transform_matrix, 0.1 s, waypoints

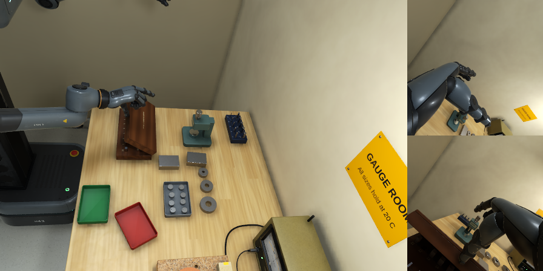R 497 -171 929, 59 18 -79, 76 21 61, 73, tips 18 -15 121, 29 105 124, 6 44 75, -13 40 67. L 536 58 1238, 53 -84 -10, -82 -54 18, 96, tips 17 13 122, 29 -106 124, 6 -107 125, -18 -107 121. Camera 483 -957 1674, 23 64 -73, 97 -13 19
right matrix: -0.271 0.763 0.587 0.497 0.962 0.207 0.175 -0.171 0.012 0.612 -0.791 0.929; gripper: 0.073; thumb: 0.018 -0.015 0.121; index: 0.029 0.105 0.124; middle: 0.006 0.044 0.075; ring: -0.013 0.040 0.067
left matrix: 0.201 -0.821 0.534 0.536 0.017 -0.542 -0.840 0.058 0.979 0.178 -0.095 1.238; gripper: 0.096; thumb: 0.017 0.013 0.122; index: 0.029 -0.106 0.124; middle: 0.006 -0.107 0.125; ring: -0.018 -0.107 0.121

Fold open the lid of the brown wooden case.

right matrix: -0.269 0.754 0.600 0.538 0.963 0.208 0.170 -0.169 0.003 0.624 -0.782 0.949; gripper: 0.054; thumb: 0.016 -0.006 0.124; index: 0.029 0.106 0.124; middle: 0.006 0.044 0.076; ring: -0.013 0.040 0.068
left matrix: 0.203 -0.821 0.534 0.538 0.017 -0.542 -0.840 0.058 0.979 0.180 -0.096 1.237
